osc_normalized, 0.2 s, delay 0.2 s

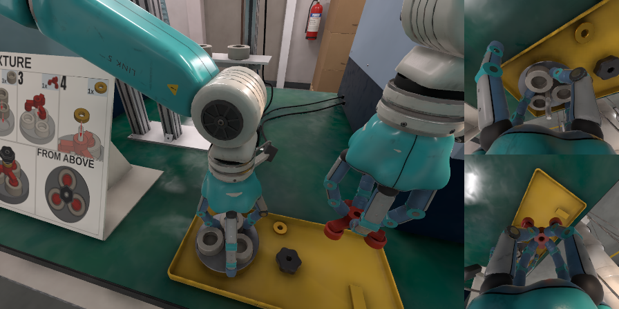R 349 -105 125, -1 0 -100, -95 31 1, 17, tips 0 -14 122, 14 0 122, 0 16 123, -16 0 123. L 366 60 32, 2 1 -100, 20 -98 0, 36, tips 0 25 122, 75 0 122, 0 -24 123, -74 0 122. Base. Head 12 36. Camera 162 17 331, 79 16 -59, 20 -98 0

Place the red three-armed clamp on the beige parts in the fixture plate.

[-0.002, 0.011, -0.001, 0.000, 0.000, 0.000, 0.97, 0.000, 0.000, 0.000, 0.000, 0.000, -0.006, 0.000, 0.000, 0.000, 0.000, 0.000, 0.000, -0.025, 0.059, 0.153, 0.001, 0.001, -0.029, 0.19, 0.000, 0.035, 0.000, 0.054, 0.000, -0.034, 0.000, -0.037, 0.000, -0.056, 0.000, -0.024, 0.000, 0.000, 0.000, 0.000, 0.000]
